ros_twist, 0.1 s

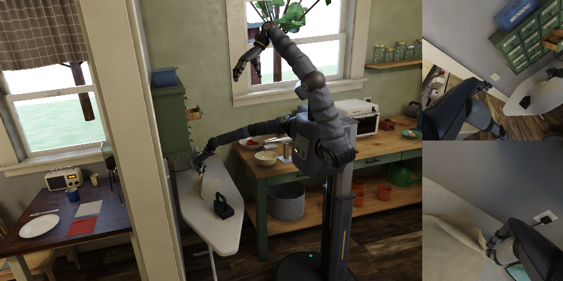R 607 -417 966, 0 0 -100, 99 -14 0, 0, tips 14 34 125, 19 47 124, 7 45 62, -10 43 56, -22 42 51. L 370 -50 1605, 0 0 -100, -100 0 0, 96, tips 15 12 123, 21 -106 124, 4 -106 125, -13 -107 122, -28 -104 102. Camera 763 1162 1794, -14 -92 -36, -98 19 -10

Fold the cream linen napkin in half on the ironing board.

right_twist: {linear: {x: -0.087, y: 0.004, z: -0.094}, angular: {x: -0.02, y: -0.01, z: 0.61}}
right_gripper: {position: 0.000}
right_thumb: {thumb_x: 0.000, thumb_y: 0.000, thumb_z: 0.000}
right_index: {index_x: 0.000, index_y: 0.000, index_z: 0.000}
right_middle: {middle_x: 0.000, middle_y: 0.000, middle_z: 0.000}
right_ring: {ring_x: 0.000, ring_y: 0.000, ring_z: 0.000}
right_little: {little_x: 0.000, little_y: 0.000, little_z: 0.000}
left_twist: {linear: {x: 0.000, y: 0.000, z: 0.000}, angular: {x: 0.00, y: 0.00, z: 0.00}}
left_gripper: {position: 0.096}
left_thumb: {thumb_x: 0.000, thumb_y: 0.000, thumb_z: 0.000}
left_index: {index_x: 0.000, index_y: 0.000, index_z: 0.000}
left_middle: {middle_x: 0.000, middle_y: 0.000, middle_z: 0.000}
left_ring: {ring_x: 0.000, ring_y: 0.000, ring_z: 0.000}
left_little: {little_x: 0.000, little_y: 0.000, little_z: 0.000}
